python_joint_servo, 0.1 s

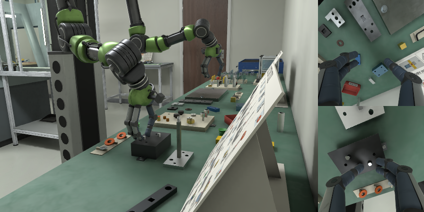R joints 18 17 68 35 -93 75, 553 -320 58, 2 -8 -100, -8 -99 8, 26, tips 0 -25 145, 12 19 146, -12 18 146. L joints 10 2 105 -30 -80 -131, 501 348 165, 0 0 -100, 50 87 0, 60, tips 0 39 146, 12 -38 146, -12 -38 146. Torso joints 817. Base. Camera 1011 -900 313, -55 81 -23, 83 56 -3
right.servo_j([0.318, 0.298, 1.195, 0.608, -1.623, 1.312])
right.gripper.move(0.026)
right.move_thumb(0.000, -0.025, 0.145)
right.move_index(0.012, 0.019, 0.146)
right.move_middle(-0.012, 0.018, 0.146)
left.servo_j([0.170, 0.034, 1.835, -0.529, -1.401, -2.294])
left.gripper.move(0.060)
left.move_thumb(0.000, 0.039, 0.146)
left.move_index(0.012, -0.038, 0.146)
left.move_middle(-0.012, -0.038, 0.146)
torso.move(0.817)
base.move(0.000, 0.000, 0.000)

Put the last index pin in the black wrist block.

right.servo_j([0.318, 0.288, 1.254, 0.609, -1.662, 1.339])
right.gripper.move(0.028)
right.move_thumb(0.000, -0.024, 0.146)
right.move_index(0.012, 0.020, 0.146)
right.move_middle(-0.012, 0.019, 0.147)
left.servo_j([0.170, 0.033, 1.836, -0.529, -1.401, -2.295])
left.move_thumb(0.000, 0.039, 0.145)
